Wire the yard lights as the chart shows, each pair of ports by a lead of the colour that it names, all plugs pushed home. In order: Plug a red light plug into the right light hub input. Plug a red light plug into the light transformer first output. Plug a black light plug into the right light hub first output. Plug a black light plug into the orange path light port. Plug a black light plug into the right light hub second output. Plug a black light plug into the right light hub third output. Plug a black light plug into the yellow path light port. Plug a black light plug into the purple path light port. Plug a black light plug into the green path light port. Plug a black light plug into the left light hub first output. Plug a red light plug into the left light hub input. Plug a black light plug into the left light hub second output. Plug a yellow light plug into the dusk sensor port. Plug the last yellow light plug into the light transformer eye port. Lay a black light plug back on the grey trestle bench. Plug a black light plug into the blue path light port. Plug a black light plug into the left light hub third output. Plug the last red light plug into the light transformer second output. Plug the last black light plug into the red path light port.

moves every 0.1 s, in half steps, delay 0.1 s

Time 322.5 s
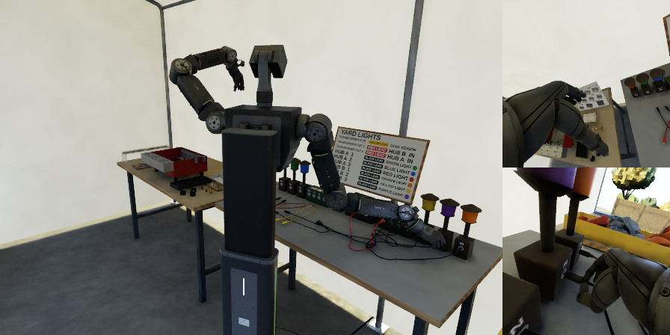C516 R696677566546587517559484420000t514528589i516543591m505537557r492534552l482533547e589626581 L484525714500600500462500408081t513510603i518411604m503410605r489410602l476412586e422502644

R512498511
R511498509m500500498r500500498l500500498
R512498511
R514496512500498500500i502490494m500500498r500501498l500500499
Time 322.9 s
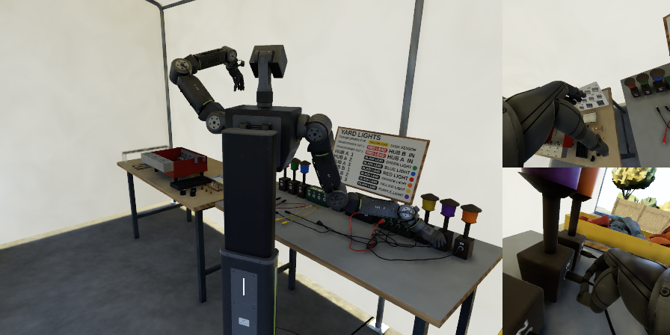C516 R697677567546587517559485420000t514529589i516543591m505537555r492533550l483534545e590626582 L484525714500600500462500408081t513510603i518411604m503410605r489410602l476412586e422502644

R515496514
R514496512
R515496514
R503502501500500500500
